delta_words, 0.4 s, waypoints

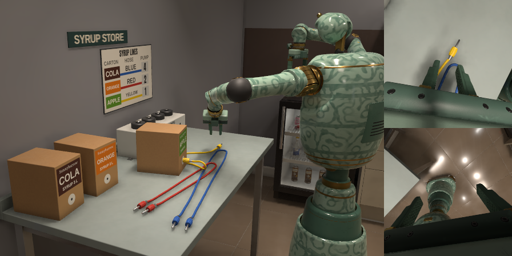R 578 258 2036, 0 100 0, 81 0 59, 110. L 116 500 1679, 7 88 46, 99 -1 -12, 33. Base. Camera 1460, 0 28 96, 100 -1 0

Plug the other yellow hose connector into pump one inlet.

R right 0 L right 20 down 42 away 40 cw 14 B500500500
